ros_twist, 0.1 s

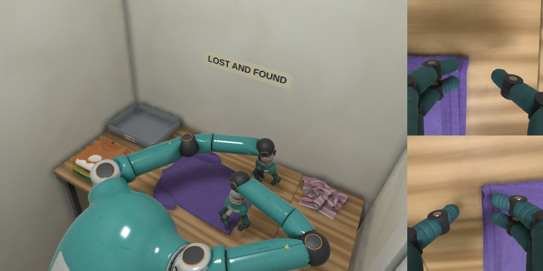R 382 -144 875, 0 0 -100, -18 98 0, 36, tips 0 -27 146, 12 26 147, -12 26 147. L 660 -93 875, 28 -2 -96, 16 -98 7, 36, tips 0 27 145, 12 -26 147, -12 -26 147. Base. Camera -233 -552 1885, 56 54 -63, 71 -70 4

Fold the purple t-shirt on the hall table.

right_twist: {linear: {x: 0.027, y: 0.005, z: 0.022}, angular: {x: 0.00, y: 0.01, z: 0.26}}
right_gripper: {position: 0.036}
right_thumb: {thumb_x: 0.000, thumb_y: 0.000, thumb_z: 0.000}
right_index: {index_x: 0.000, index_y: 0.000, index_z: 0.000}
right_middle: {middle_x: 0.000, middle_y: 0.000, middle_z: 0.000}
left_twist: {linear: {x: -0.005, y: 0.052, z: 0.031}, angular: {x: 0.00, y: 0.00, z: 0.09}}
left_gripper: {position: 0.036}
left_thumb: {thumb_x: 0.000, thumb_y: 0.000, thumb_z: 0.000}
left_index: {index_x: 0.000, index_y: 0.000, index_z: 0.000}
left_middle: {middle_x: 0.000, middle_y: 0.000, middle_z: 0.000}
cmd_vel: {linear: {x: 0.000, y: 0.000}, angular: {z: 0.00}}
